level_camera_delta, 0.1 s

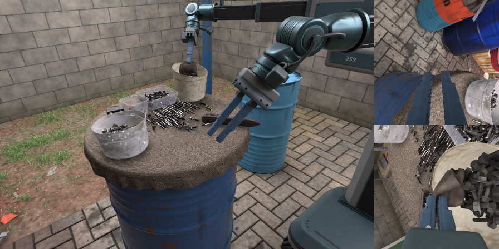R -4 253 991, -13 74 -66, 14 67 73, 3. L 50 256 406, -64 76 -13, -77 -61 19, 13. Camera 439, -2 50 87, 100 5 0

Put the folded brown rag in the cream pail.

R504516524513500498497 L500500500
